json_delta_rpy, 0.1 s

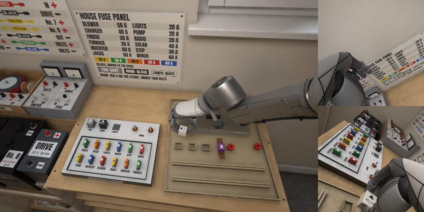R 646 -248 122, -1 -1 -100, 26 96 -1, 23, tips 15 30 134, 25 70 135, 7 70 135, -11 47 60. L 688 69 619, 0 0 -100, -100 0 0, 104, tips 9 10 133, 25 -112 135, 7 -113 135, -11 -113 131. Base. Camera 257 -187 711, 65 4 -76, 2 -100 -3

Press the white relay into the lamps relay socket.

{"right": {"position": {"x": 2.9, "y": 10.6, "z": 1.3}, "rotation": {"roll": 0.0, "pitch": 0.1, "yaw": -3.5}, "grip": 0.08}, "left": {"position": {"x": 0.4, "y": -0.1, "z": -0.2}}}
